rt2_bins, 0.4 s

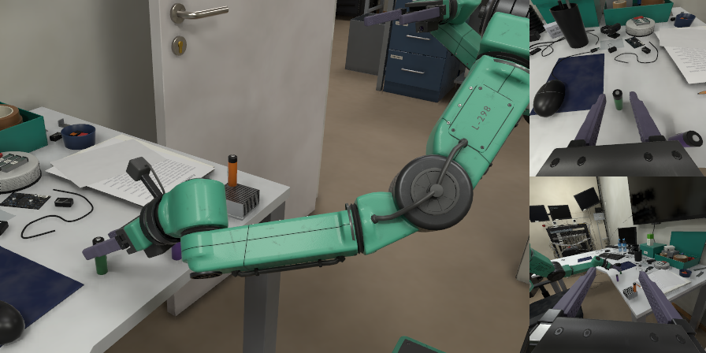R 345 -75 346, 38 92 -7, 90 -39 -22, 80. L 558 490 59, 82 3 -57, 4 -100 0, 44. Camera 0 953 550, 45 -76 -47, -85 -52 4

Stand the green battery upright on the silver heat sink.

0 128 128 128 128 128 128 0 135 128 121 128 128 128 116
